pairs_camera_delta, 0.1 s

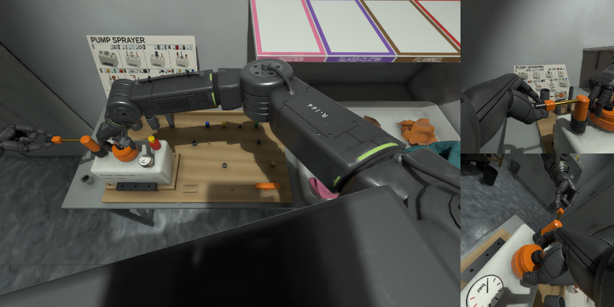R -318 -18 550, 0 47 88, -100 0 0, 51, tips 12 8 104, 19 72 106, 5 72 105, -9 36 47, -18 35 43. L -497 -38 509, 70 4 71, 10 98 -15, 5, tips 11 -27 104, 13 -51 106, 6 -38 53, -8 -36 47, -18 -36 42. Base. Head -15 61. Camera 680, 0 -48 -88

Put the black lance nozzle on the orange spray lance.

R: position x=+0 y=+0 z=+0 grip=-15 thumb thumb_x=+2 thumb_y=+18 thumb_z=-2 index index_x=-1 index_y=-7 index_z=+0 middle middle_x=+0 middle_y=-7 middle_z=-1 ring ring_x=+0 ring_y=+0 ring_z=+0 little little_x=+0 little_y=+0 little_z=+0 | L: position x=-1 y=+0 z=+1 rotation rx=+0.0 ry=+0.1 rz=+0.2 grip=-5 thumb thumb_x=+6 thumb_y=-8 thumb_z=-2 index index_x=+1 index_y=+9 index_z=-3 middle middle_x=+0 middle_y=+0 middle_z=+1 ring ring_x=+0 ring_y=+0 ring_z=+0 little little_x=+0 little_y=+1 little_z=+1 | base forward=+0 left=+0 turn_left=+0.0
